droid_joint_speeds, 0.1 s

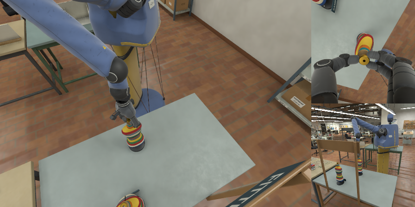R joints 36 127 -73 126 -49 8 -55, 227 -758 347, 0 1 -100, -88 47 0, 16, tips 0 -20 158, 15 18 160, -15 18 160. Torso joints 895. Base. Camera 476 -1096 1076, -16 55 -82, 96 27 -1

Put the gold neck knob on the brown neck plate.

[0.24, -0.03, -0.08, -0.01, -0.17, -0.02, 1.77, 0.99, 0.000, 0.000, 0.000, 0.000, 0.000, 0.000, 0.000, 0.000, 0.000, -0.004, 0.000, 0.000, 0.00]
